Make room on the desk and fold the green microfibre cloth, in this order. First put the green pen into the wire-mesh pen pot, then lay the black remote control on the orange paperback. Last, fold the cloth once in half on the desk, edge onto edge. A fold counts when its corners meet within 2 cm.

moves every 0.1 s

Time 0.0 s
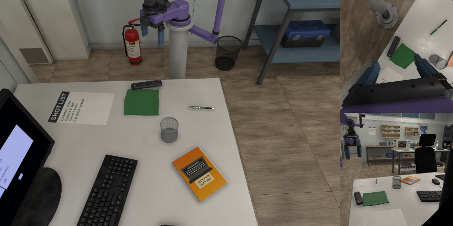C552 R481657478500600500574500433094e487568537

hold
R501501499500501500500
R503503498501502499495
R508507495502504498500
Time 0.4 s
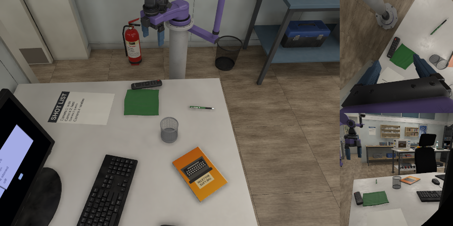C552 R482658477501600501573500431089e487568536

R512510491502507498495
R517514487503510497500
R522518483504512495494
R524520481504514494500
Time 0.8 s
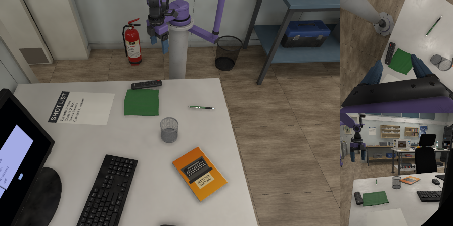C552 R491665471508600506561500420078e488568524

R526521480504515494494
R527522479504514493500
R527523479503514493494
R527524478503515493500
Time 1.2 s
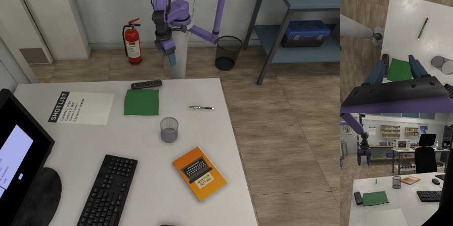C552 R503675461519598509541500409066e491571507

R526526478503514493494
R526528477502514492500
R526528478501514492494
R526529478501514492500
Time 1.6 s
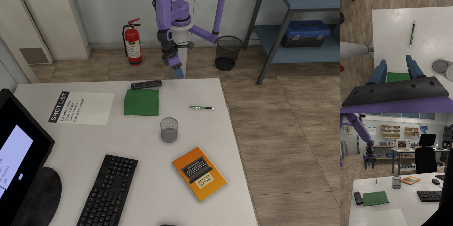C552 R514687452532594507520500402054e494578490

R526529478501514492495
R525529478500513493500
R523530479499512493496
R522532481499510493500
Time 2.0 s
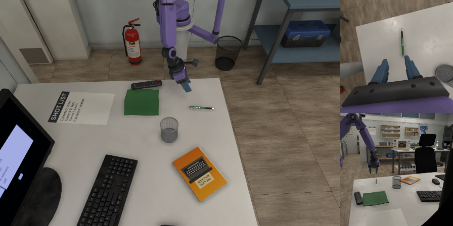C552 R525701442543590501501500400045e497589476

R520533483499508494500
R516531486499507495500
R511527490499504496500
R506520493499502497500
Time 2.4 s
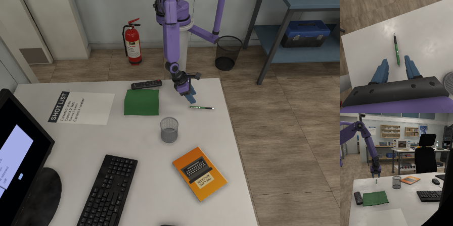C552 R531713437549587497493500400045e500602466

R504513496499501499503
R502506499
R501502500500500500500
hold
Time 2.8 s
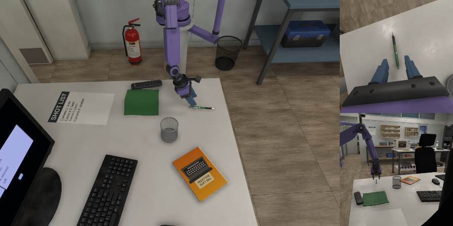C552 R532717436549587496492500400045e501605464

R500500500500500500503
R500500500500500500495
hold
hold
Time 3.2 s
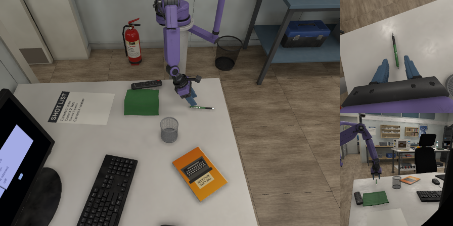C552 R532717436550587496492500400043e501605464

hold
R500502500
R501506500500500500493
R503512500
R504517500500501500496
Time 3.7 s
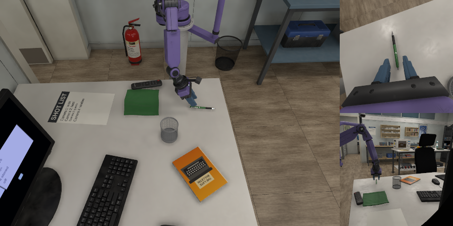C552 R533720436550587496492500400036e501608463

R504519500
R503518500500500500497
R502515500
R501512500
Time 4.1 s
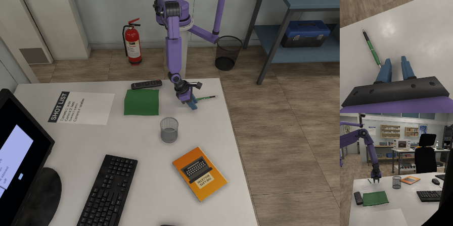C552 R534728436550587496491500400029e503614460

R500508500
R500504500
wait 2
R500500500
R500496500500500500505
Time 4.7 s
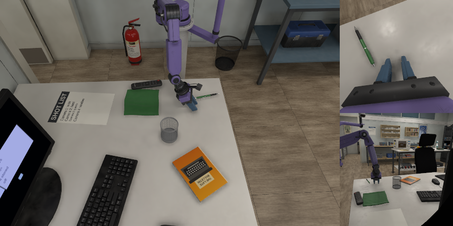C552 R534729436550587496491500400029e503616460

R501489502500499500500e499491507
R503483505500498500509
R506482511500494500500
R509482516500491500511
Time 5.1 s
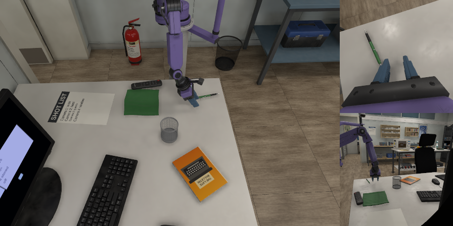C552 R536722440550587498497500400040e503610463

R510486520500489500500
R511491522500488500500
R512497524501487500500
R512503523501487500500
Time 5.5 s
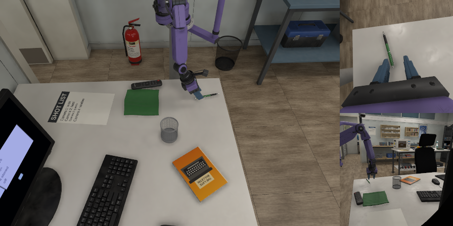C552 R541719450549587508516500401040e507605466

R509510518500490499500
R506516512500493499505
R503518506
R501517502500499500500
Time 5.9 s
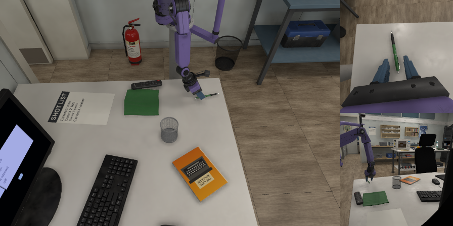C552 R544725454549586512525500403040e510611464

R500514501
R500510500500500500505
R500507500
R500505499
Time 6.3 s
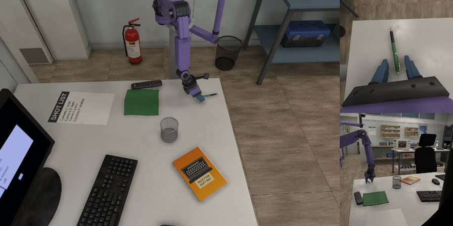C552 R544729454549586513525500403045e511615463

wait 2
R500504499500500501503
R500504499500500501503
R500504499500500501503
R500504500500500501503
R500504498500501500495
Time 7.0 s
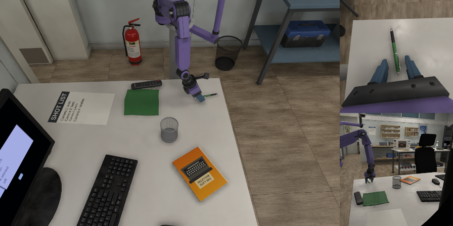C552 R544729454549586513525500403047e511615463

hold
hold
R500503500500500501496
R500501501
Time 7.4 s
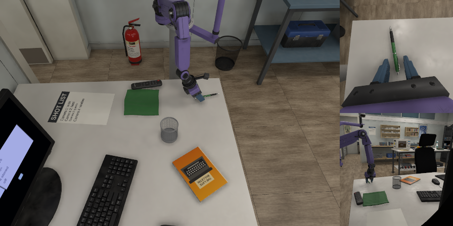C552 R544729454549586512525500403039e511615463

R500501501500500501496
hold
R500501501500500500496
hold
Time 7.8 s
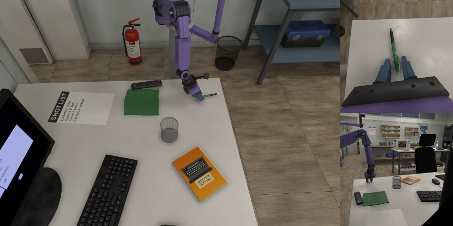C552 R544729454548587512525500403031e511614463

R500501500500500500496
hold
R501501500500500500496
hold
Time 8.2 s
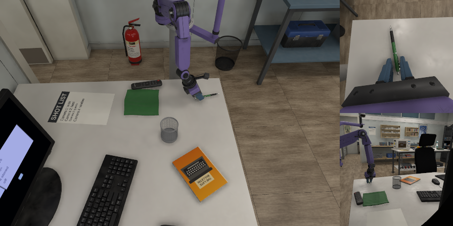C552 R543729454548587512525500403023e511614463

R501501500500500500496
hold
R501501500500500500496
hold
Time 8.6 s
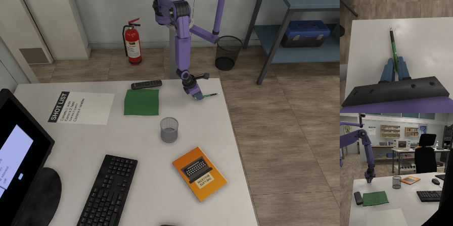C552 R543729454548587512525500403015e511614463

R501501500500500500496
hold
R501501500500500500497
hold
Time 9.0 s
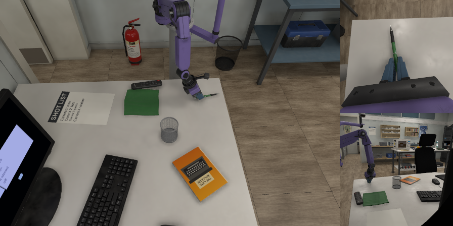C552 R544729454548587512525500403011e511614463

R501501500500500500497
hold
hold
R501498500
R500494501
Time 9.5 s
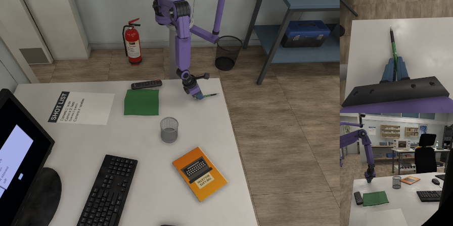C552 R544729454548587512525500403011e511614463

R499488500
R499482499500500501500
R498477497499499504500
R496472495498499506500
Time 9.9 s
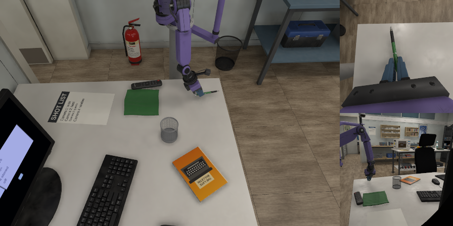C552 R543722454546588512525500403011e511607466

R493468492498498509500
R491467489497497512500
R491469488496497513500
R491472489496498514500
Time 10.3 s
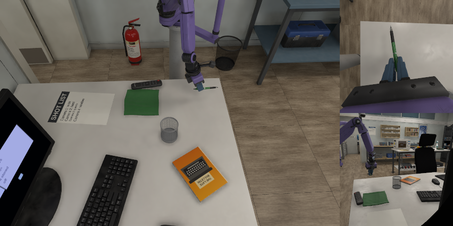C552 R539707449530595508529499404011e513592472

R491476488496497514500
R490478486496497514500
R489480486496497515500
R490481486495497515500
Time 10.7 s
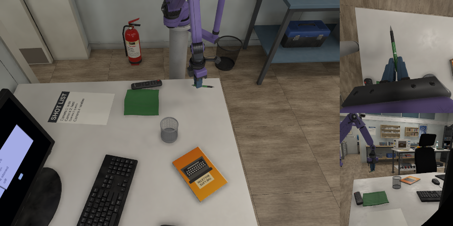C552 R535697444509600503533500406011e518584478

R490482485495497514500
R489483485495497514500
R489484485494497514500
R489485484494498514500
